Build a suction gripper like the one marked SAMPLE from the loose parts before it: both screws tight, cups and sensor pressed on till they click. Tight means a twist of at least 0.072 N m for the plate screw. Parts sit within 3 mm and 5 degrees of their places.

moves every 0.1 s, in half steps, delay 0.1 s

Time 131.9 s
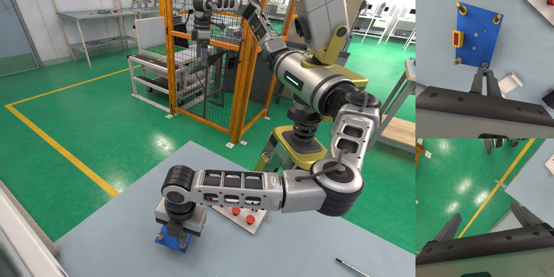C537 R496573488500600500521500402110e550523536 L490636319500600500595500469010e561572313

hold
L500510500
L500522500
L500528500
L500528500
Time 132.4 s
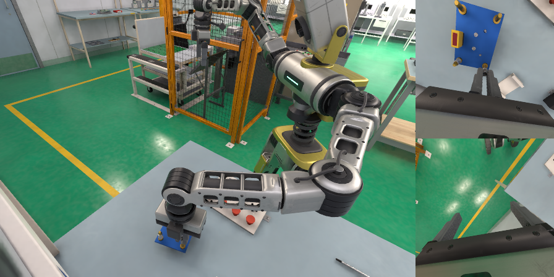C537 R496573488500600500521500402110e550523536 L490639319500600500595500469010e561574314

L500520500
L500512500
hold
hold
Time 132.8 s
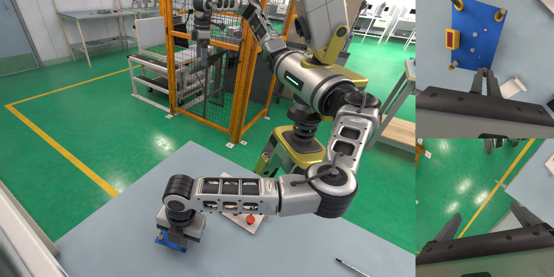C537 R496573488500600500521500402110e550523536 L490643319500600500595500469010e561575314

hold
L500500500502500501514
L500500500502500501512
L500500500500500500500
hold
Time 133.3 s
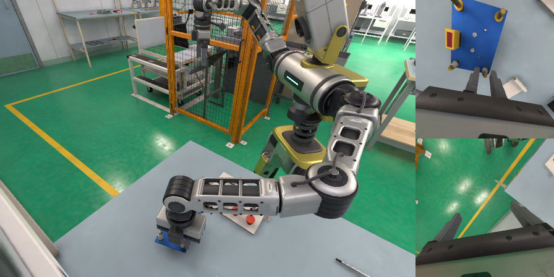C537 R496573488500600500521500402110e550523536 L490643319500600500595500469022e561575314

L500488500
L500464500
L518446515500486500500
L548440544500462500505
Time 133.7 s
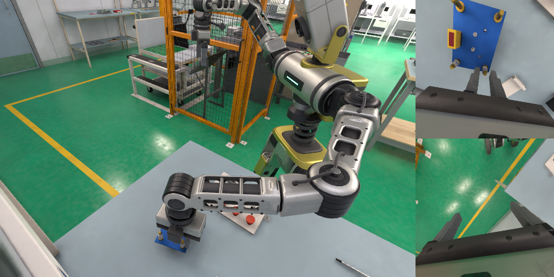C537 R496573488500600500521500402110e550523536 L491638319500600500595500470022e563572312

L575454567500446500500
L591478581500440500500e557486468
L599500589501440498500e550490474
L600514591501440498500
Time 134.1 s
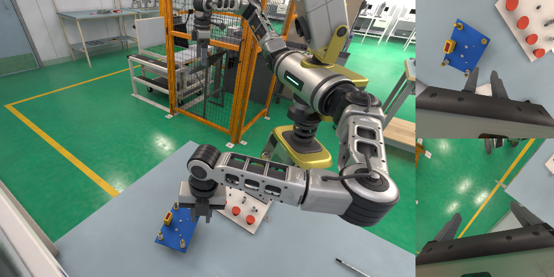C537 R496573488500600500521500402110e550524536 L507630334499600499600501510027e575569306

L598526591501440498500
L597534588503440499500
L594546585503440499500
L587558580501440498500
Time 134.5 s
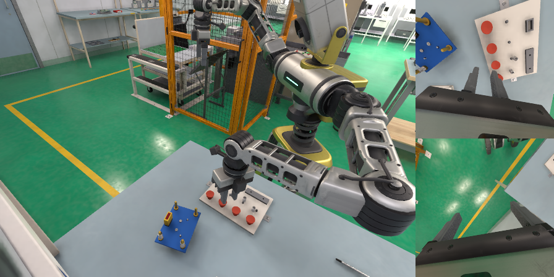C537 R496573488500600500521500402110e550524536 L529636354499600500585501552027e580573304

L568564562501442498500
L542558537502448501500
L520540516502464501500
L506518507501484498500
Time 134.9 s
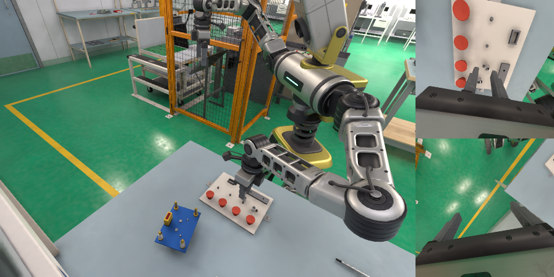C537 R496573488500600500521500402110e550524536 L541649365500600500558500582027e578579305

hold
L498500499500500500500
L499500497
hold
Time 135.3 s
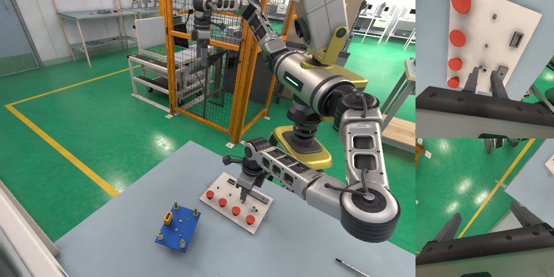C537 R496573489500600500521500402110e550524536 L541650366500600500555500584027e578580306

L501506498
L501516498
L501520498
L502518501
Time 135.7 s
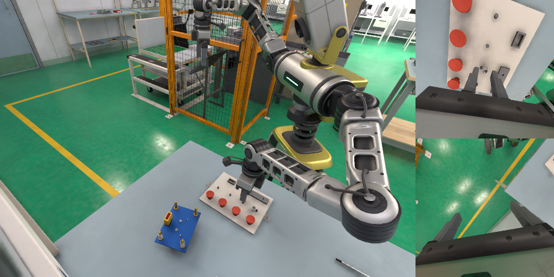C537 R496573488500600500521500402110e550524536 L541653365500600500555500584027e578581306

L500514500
hold
hold
L500500500500500500473
